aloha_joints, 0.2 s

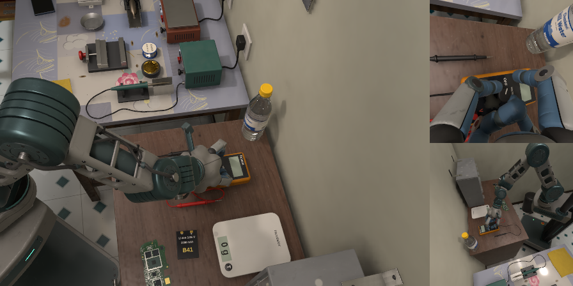R joints -81 53 31 116 -30 12 42, 381 510 53, 3 57 -82, 100 -4 0, 21, tips 0 -11 157, 39 0 158, 0 29 159, 23 0 98. Torso joints 543. Camera 544 138 923, -20 44 -88, 83 54 8
[-1.420, 0.931, 0.547, 2.019, -0.528, 0.204, 0.741, 0.13, 0.000, -0.011, 0.157, 0.039, 0.000, 0.158, 0.000, 0.029, 0.159, 0.023, 0.000, 0.098, 0.543]

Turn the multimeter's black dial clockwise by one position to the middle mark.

[-1.459, 0.947, 0.522, 2.053, -0.478, 0.148, 0.825, 0.04, 0.000, -0.006, 0.154, 0.039, 0.000, 0.158, 0.000, 0.022, 0.157, 0.023, 0.000, 0.098, 0.543]
